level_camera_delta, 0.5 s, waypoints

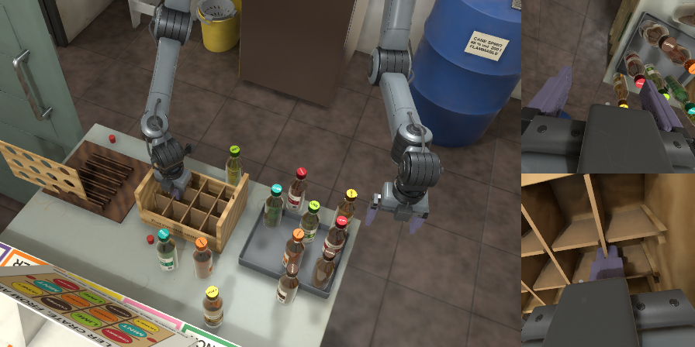R -176 1215 824, 3 100 7, -93 1 38, 3. L 369 969 596, 0 100 0, -98 0 18, 94. Base. Camera 2134, 5 80 60, 100 -6 0

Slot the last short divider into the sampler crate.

R500501500500500500512 L500500500 B500500500
